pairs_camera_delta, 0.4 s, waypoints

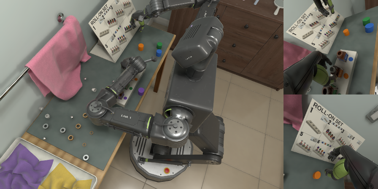R -27 -400 1206, -6 50 87, -77 -57 28, 33, tips 15 23 124, 23 71 125, 6 71 125, -10 41 66, -21 39 60. L -62 -135 1164, -6 49 87, 43 80 -42, 23, tips 15 -21 124, 15 -73 125, 6 -44 74, -10 -40 65, -21 -40 59. Base. Camera 1836, 6 -49 -87

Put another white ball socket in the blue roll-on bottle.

R: grip=+1 thumb thumb_x=+0 thumb_y=+0 thumb_z=+0 index index_x=+0 index_y=+0 index_z=+0 middle middle_x=+0 middle_y=+0 middle_z=+1 ring ring_x=+0 ring_y=+0 ring_z=+0 little little_x=+0 little_y=-1 little_z=+0 | L: position x=+1 y=-14 z=-24 grip=+1 index index_x=+0 index_y=+0 index_z=+0 middle middle_x=+0 middle_y=+0 middle_z=+0 ring ring_x=+0 ring_y=+0 ring_z=+1 little little_x=+0 little_y=+0 little_z=+1
